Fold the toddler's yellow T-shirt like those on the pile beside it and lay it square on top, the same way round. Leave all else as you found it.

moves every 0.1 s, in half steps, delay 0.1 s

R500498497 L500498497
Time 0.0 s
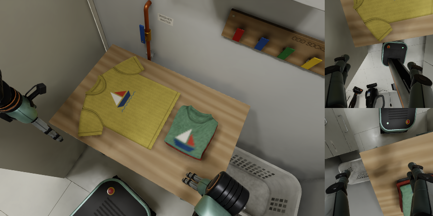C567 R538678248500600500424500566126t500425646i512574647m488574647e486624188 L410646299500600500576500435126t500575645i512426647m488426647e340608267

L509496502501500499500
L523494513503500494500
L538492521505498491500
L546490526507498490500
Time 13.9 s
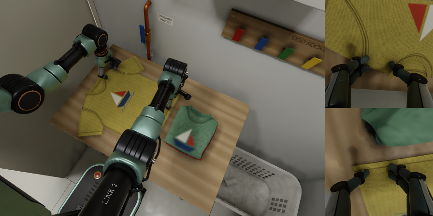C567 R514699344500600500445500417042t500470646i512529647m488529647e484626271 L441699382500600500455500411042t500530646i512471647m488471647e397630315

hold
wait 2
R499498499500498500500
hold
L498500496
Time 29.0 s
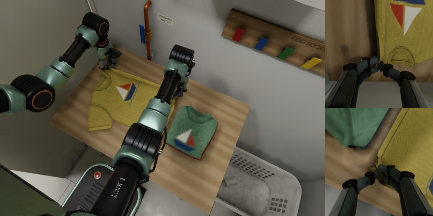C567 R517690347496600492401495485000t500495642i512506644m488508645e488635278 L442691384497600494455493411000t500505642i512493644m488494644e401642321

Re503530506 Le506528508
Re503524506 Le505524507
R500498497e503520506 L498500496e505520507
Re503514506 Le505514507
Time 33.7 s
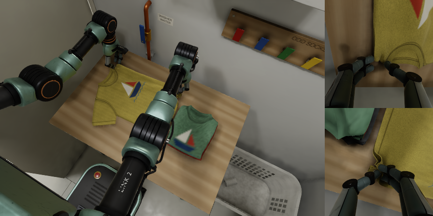C567 R520695353494599489400494503000t500496641i512506644m488508645e493631285 L447696394497600494455494411024t500521645i512480647m488480647e405638330

R497496497500492500500 L499482499504500498500t500505500i500495500m500495500
R498494496501484501500 L498466496506500497500
R497492494503478503500 L498460496507500495500t500505500i500495500m500495500
R498490496502474504500 L500458494507500495500m500496500
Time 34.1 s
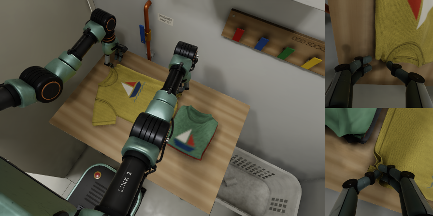C567 R520694353494599489400494495000t500496641i512506644m488508645e493632285 L447692394499600498455498411034t500526645i512475647m488475647e404642328

R498490496502470504500 L500458492508500494500
R500490497503468503500 L499456486511500491500i500498500
R498490496503466503500 L499456480512500490500t500501500
R498488496501466501500 L500454479514500488500
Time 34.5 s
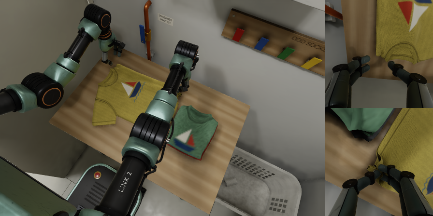C567 R520693353494599490404491473000t500496641i512506644m488508645e493631285 L448683392505600505455507411040t500529646i512472647m488472647e403647324

R498488496500468503500 L502458480512502490500
R498490496502470504500 L502458480512502490500m500499500
R500492497503476503500 L501458482512500490500
R498494496501480501500 L502460483512500490500
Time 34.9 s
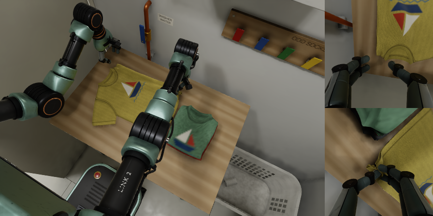C567 R520691353494599489414489451000t500496641i512506644m488508645e493631285 L448674388514598515456520413041t500530646i512471647m488471647e403652318

R498494496501488501500 L501474487507500493500
L500488494503500497500
hold
hold
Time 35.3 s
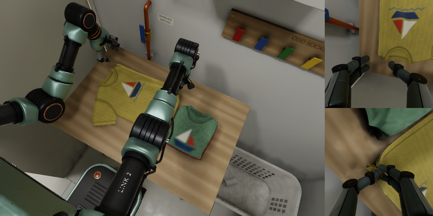C567 R520691353494599489416489446000t500496641i512506644m488508645e493631285 L449670387517597519456525413041t500530646i512471647m488471647e403653317

hold
hold
hold
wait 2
R497490494500492500500
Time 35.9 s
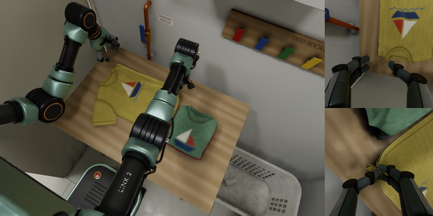C567 R520691353494599489416489446000t500496641i512506644m488508645e493631285 L449670387517597519456524413041t500530646i512471647m488471647e403653317

R497484494501484501500
R497480494501482501500
R497482494500482503500t500518490i500485493m500483492
R497486494t500514492i500488494m500486493
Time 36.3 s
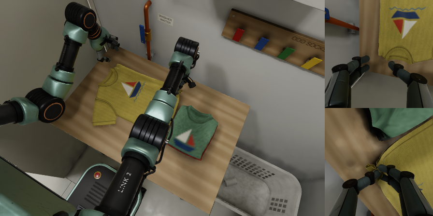C567 R520688352494599489422489438000t500496641i512506644m488508645e493632285 L449670387517597519456524413041t500530646i512471647m488471647e403653317

R498494496500496500500t500513493i500489495m500487494
R500498497501498499500t500508496i500493497m500491496
Rt500498501i500501500m500499500
Rt500490504i500507502m500506502
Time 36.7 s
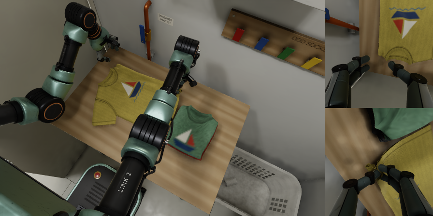C567 R520687352494599489425489435000t500495642i512507645m488508645e493632284 L449670387517597519456524413041t500530646i512471647m488471647e403653317

Rt500488504i500509502m500508502
R499496499501498501500t500488503i500509502m500509502
Rt500494501i500505501m500505501
R500498497501498499500t500496500i500504500m500504500
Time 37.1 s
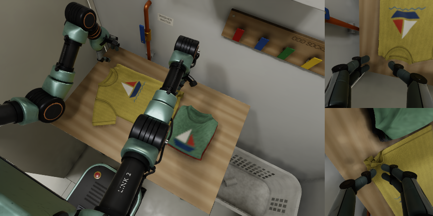C567 R520687352494599490426489434015t500483646i512515647m488515647e493632284 L449670387517597519456524413041t500530646i512471647m488471647e403653317

Ri500503500m500503500
Rt500497500i500504500m500503500
Rt500497500m500503500
R497498497500498500500t500496500i500504500m500504500
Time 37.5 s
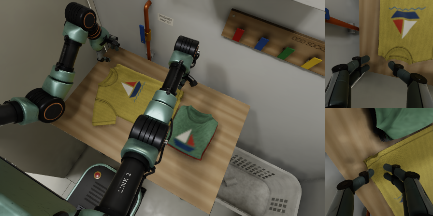C567 R520687352495599490426490434022t500480646i512519647m488519647e493633284 L449670387517597519456524413041t500530646i512471647m488471647e403653317

hold
R500496497t500496500i500504500m500504500
R500494497503498500500
R497482492508496497500t500497500i500503500m500503500
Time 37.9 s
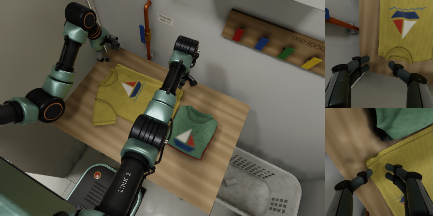C567 R520687353495599490427490433030t500476646i512523647m488523647e492633284 L449670387517597519456524413041t500530646i512471647m488471647e403653317

R491468483514494494500
R489458479518492492500t500498500i500502500m500502500
R489456479518492492500t500498500i500502500m500502500 L497498497
R488456481518492492500
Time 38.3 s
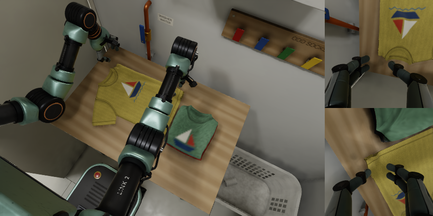C567 R519681350500600501430500429035t500473646i512525647m488525647e487644279 L449670387517597519456524413041t500530646i512471647m488471647e403653317

R489458482518492492500t500498500i500502500m500502500
R491460481518492492500
R491458481518492492500t500498500i500502500m500502500
R489456479518492492500
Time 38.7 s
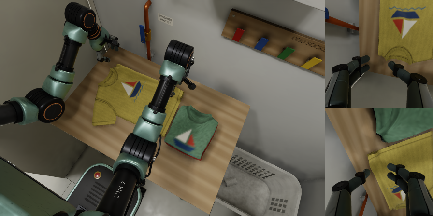C567 R517672347505599514434514426039t500471646i512527647m488527647e482651274 L449671387517597519456524413041t500530646i512471647m488471647e403653317

R489460482515492492500
R494474489510494495500
hold
R500498497
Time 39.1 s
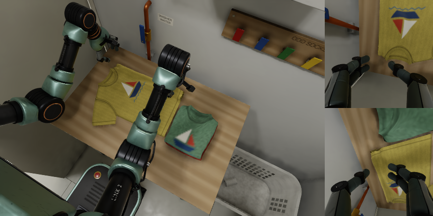C567 R515665344508597524439524425041t500470646i512528647m488528647e479654272 L448670387517597519456524413041t500530646i512471647m488471647e403653317

hold
hold
L500498497
Re500494497 Le499494499
Re498490496 Le497488497
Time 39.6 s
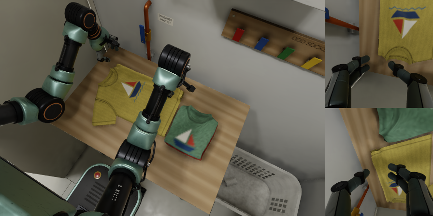C567 R515665344508597524439524425041t500470646i512528647m488528647e479653272 L449671387517597519456524413041t500530646i512471647m488471647e403653317

R499500499e497486492 Le496484496
Re498484490 L499500499e494482495
Re497480489 L499500499e493478493
Re497476486 Le491474492
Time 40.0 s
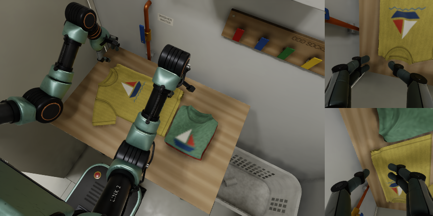C567 R515666344508597524439524425041t500470646i512528647m488528647e478650270 L449671387517597519456524413041t500530646i512471647m488471647e402649315

Re497474486 Le491472492
Re497472486 Le491470492
Re497470486 Le491468492
Re497468486 Le491466492
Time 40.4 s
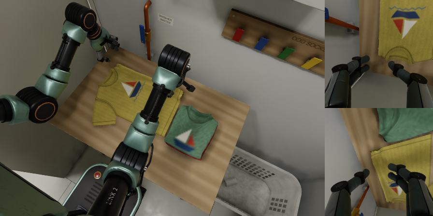C567 R515666344508597524439524425041t500470646i512528647m488528647e477644267 L449671387517597518456524413041t500530646i512471647m488471647e400643313

Re497468486 Le493466493
Re498468487 Le493466493
Re498468487 Le493466493
Re498466487 Le494464495
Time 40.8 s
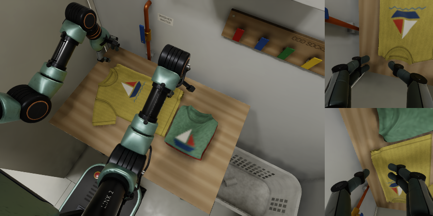C567 R515666344508597524439524425041t500470646i512528647m488528647e476638264 L449671387517597518456524413041t500530646i512471647m488471647e399637311

Re500468489 Le493466496
Re500472492 Le494470497
R500496497e500476494 L499496499e496476499
Re501482496 Le497480500
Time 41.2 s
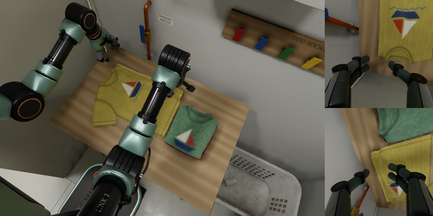C567 R515666344508597524439524425041t500470646i512528647m488528647e476632262 L449671387517597518456524413041t500530646i512471647m488471647e397631310

hold
Re500492500 L500496497e499490501
hold
R499496499
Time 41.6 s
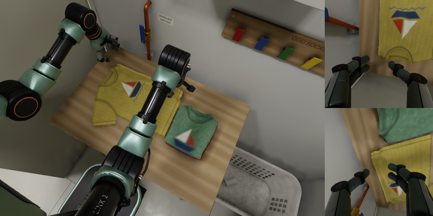C567 R515666344508597524439524425041t500470646i512528647m488528647e476630262 L449671387517597519456524413041t500530646i512471647m488471647e397629310

hold
hold
L499496499
B493499501
B480496503
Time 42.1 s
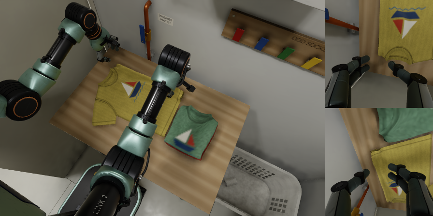C567 R515666344508597523439524425041t500470646i512528647m488528647e476631261 L449671387517597518456524413041t500530646i512471647m488471647e397629309

B469493504
B468492504
B477494503
hold
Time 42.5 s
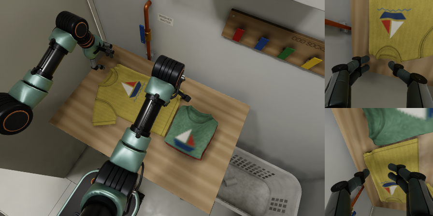C567 R510664331508597525440524424041t500470646i512528647m488528647e472631250 L443669374517597520458525413041t500530646i512471647m488471647e393629297

hold
hold
hold
hold
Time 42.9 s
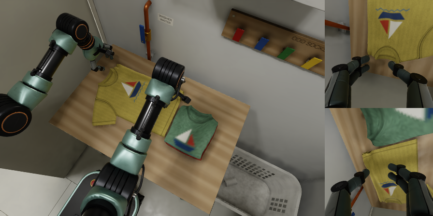C567 R511667335508597523440523424041t500470646i512528647m488528647e472630251 L444672377517597518457524413041t500530646i512471647m488471647e393629298

hold
hold
hold
hold
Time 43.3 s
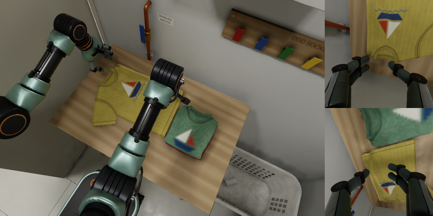C567 R510665333508597524440524424041t500470646i512528647m488528647e472631250 L443670375517597519457525413041t500530646i512471647m488471647e393629297

hold
R495514485493500502500 L491514478494500503500
R489532471487500505500 L481530456489500506500
R489542465483500506500 L478540447486500509500
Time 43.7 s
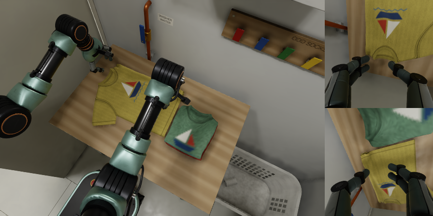C567 R510669331507598519439519423041t500470646i512528647m488528647e472631250 L442674372515598515457520412041t500530646i512471647m488471647e392630295

R489542468482500505500 L481538450485500511500
R492542471482500505500 L482540451485498511500
R489544471482500505500 L479542451485498511500
R490542469483502506500 L477540451486500509500
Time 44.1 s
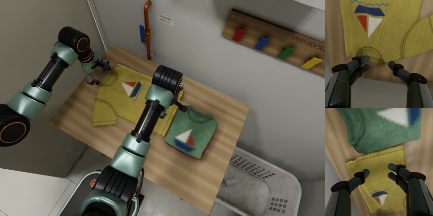C567 R508678325503600507439507421041t500470646i512528647m488528647e473631249 L437683362507600505457508410041t500530646i512471647m488471647e392633291

R490544469485502505500 L478540453486500509500
R493550478489500503500 L486540468
R495556490 L495542487
R499560499 L499542499
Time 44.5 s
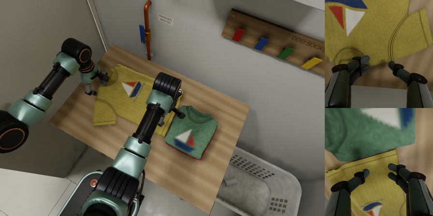C567 R506689320500600498438499421041t500470646i512528647m488528647e473632249 L434692355503600499457500410041t500530646i512471647m488471647e390634288

R500556500 L500540500
R500540497 L499528499500500500500
R500516497 L499514499
R499506499 L499506499
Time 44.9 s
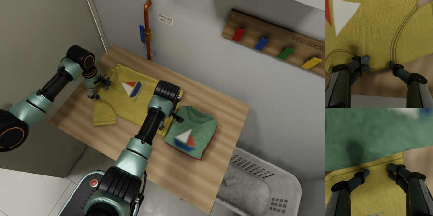C567 R506698321500600499438499421041t500470646i512528647m488528647e474632248 L434698355503600499457500410041t500530646i512471647m488471647e390634289

R499506499 L500506497
hold
hold
Rm500501499
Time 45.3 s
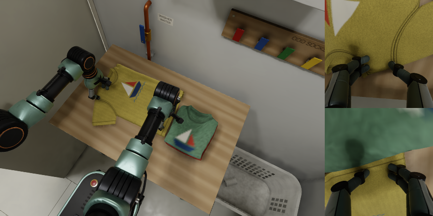C567 R506699321500600499438499421041t500470645i512528647m488529646e475631249 L435699355503600499457500410041t500530646i512471647m488471647e390634289

Rt500500499
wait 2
R499500499
R500500500
hold
Rt500500501
Ri500501500
Rt500499501
R500500497 L499502499
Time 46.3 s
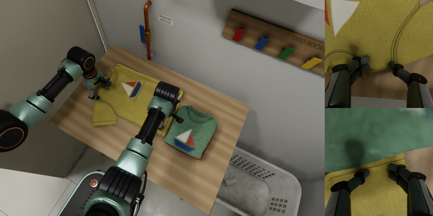C567 R506699321500600499438499421041t500470646i512529647m488529646e475631249 L435699355503600499457500410041t500530646i512471647m488471647e390634289

R500502497i500500499 L499504499
Rt500503499i500498499m500499500 L499504499t500497499i500503499m500502499
R501504501t500509498i500493499m500495499 L500504500t500491498i500507499m500506499
Rt500518494i500487497m500488497 L500504503t500483495i500513497m500513497
R500502503t500526490i500480494m500480494 L502502504t500475491i500520494m500520495
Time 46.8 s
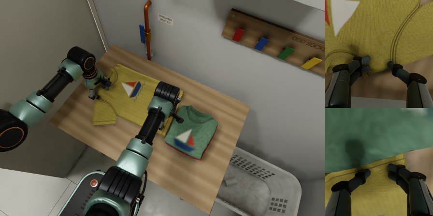C567 R507700321500600499438499421022t500482642i512521645m488522645e475631249 L435700356503600499457501410022t500518643i512480645m488479645e390634290

R502500504t500526488i500478492m500478493 L500502503t500475489i500521492m500522493
Rt500515494i500485496m500485496 L500500503t500485494i500514495m500514496
R503496503t500504501i500493500m500493500 L500496503t500496501i500506500m500506500
R501498501t500499504i500498502m500498502 L502496504t500501502i500502501m500502501
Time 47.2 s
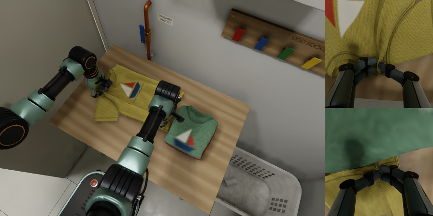C567 R507700322500600499438499421000t500496638i512509642m488510642e476630250 L435700357503600499457500410001t500507639i512489643m488489643e390633291

R503498503t500497504i500499502m500500502 Lt500501502i500502501m500501501
R503498503t500497503i500500501m500501501 L502498504t500502502i500501501m500500501
R502498504t500496502i500501501m500502501 L502500504t500502502i500500501
R500498503t500494503i500503502m500503502 Lt500503502i500499501m500499501
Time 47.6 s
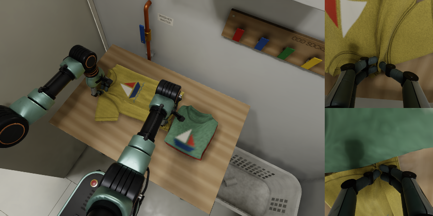C567 R508700323500600499438499421000t500493642i512509644m488510644e477629251 L436700358503600499457500410003t500510642i512489644m488489644e391633292

R500498503t500492503i500504502m500503502 L501500501t500498500i500503500m500502500
R503500503t500493503i500504502m500503502 L500500503t500495499i500505499m500504499
R503500503t500498502i500501501m500501501 L502500504t500488495i500510496m500509497
R501500501t500506498i500495498m500495498 L502500504t500484492i500513494m500513495
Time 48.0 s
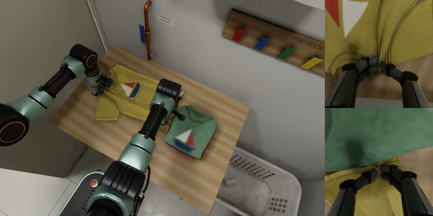C567 R508699324500600499438499421008t500488644i512512646m488513646e477628252 L436700358503600499457500410001t500509642i512491645m488491644e391632293

R501502501t500516493i500487495m500488495 L502500504t500479489i500517492m500517493
R503502503t500524486i500479490m500480491 L502500504t500478488i500518492m500517492
R502498504t500521487i500482491m500483492 L502500504t500478487i500518491m500518491
R502498504 Lt500478487i500519491
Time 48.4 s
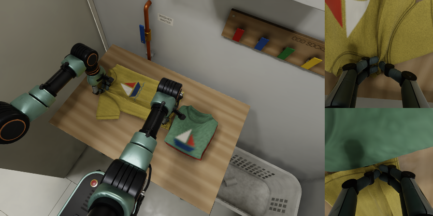C567 R509700325500600499438499421000t500495642i512508644m488506643e478628253 L437699360503600499457500410000t500508643i512491645m488491645e391631294

Rt500520488i500481491m500486493 L500502503
hold
L500500500
Rm500486493
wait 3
R503488506504500498500 L503490506501500499500
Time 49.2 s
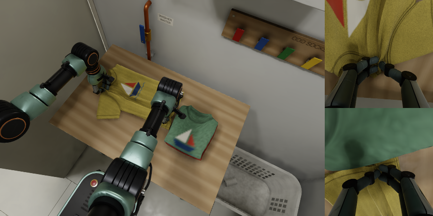C567 R509699325500600499438499421000t500495642i512508644m488505643e478627253 L437699360503600499457500410000t500508643i512492645m488491645e392631295

R506478514506498497500 L506480514506500497500
R508472518506498497500t500520488m500486493 L507472520507500495500
R509470519506498497500 L506472517506500497500t500479487i500518491m500518491
R509474514507498498500t500521487 L508470518506500497500
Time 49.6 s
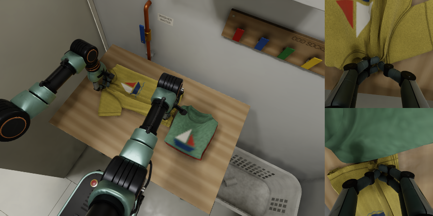C567 R511694330502600503440504420000t500495642i512507645m488505643e478627254 L439695364505600502457505410000t500506642i512494644m488492644e392630295

R511470518508498497500 L509470517506500497500
R509472517507500495500m500486493 L508470518506500497500
R507470520507500495500 L507472520506500497500
R507470520506498497500 L507472520507500495500
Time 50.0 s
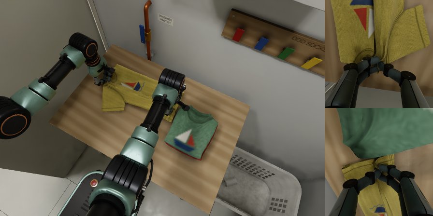C567 R513689333504600507440509421000t500496641i512507645m488505643e479626255 L441689368507600506457509410000t500506642i512494644m488492644e393629297

R506472517506498497500 L506472517
R509472517507498495500 L506472517506502497500
R508474515507498495500 L506472517506502497500
R505482510504498498500 L503482508
